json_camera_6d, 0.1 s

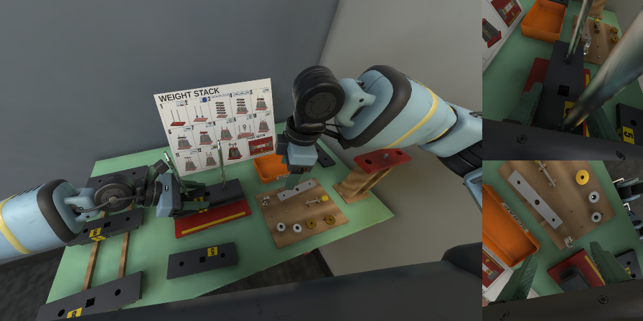R 121 30 419, 0 66 75, -7 75 -66, 74. L -116 104 483, 81 15 57, 31 71 -63, 56. Base. Head -7 49. Camera 518, 0 -66 -75
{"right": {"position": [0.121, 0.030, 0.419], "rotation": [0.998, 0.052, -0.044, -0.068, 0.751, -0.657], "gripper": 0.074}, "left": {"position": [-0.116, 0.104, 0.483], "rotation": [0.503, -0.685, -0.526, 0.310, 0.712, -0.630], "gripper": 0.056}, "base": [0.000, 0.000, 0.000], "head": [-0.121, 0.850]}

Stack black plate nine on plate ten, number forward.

{"right": {"position": [0.121, 0.030, 0.418], "rotation": [0.998, 0.052, -0.044, -0.068, 0.752, -0.656], "gripper": 0.074}, "left": {"position": [-0.119, 0.111, 0.491], "rotation": [0.503, -0.682, -0.531, 0.309, 0.715, -0.627], "gripper": 0.046}, "base": [0.000, 0.000, 0.000], "head": [-0.121, 0.850]}
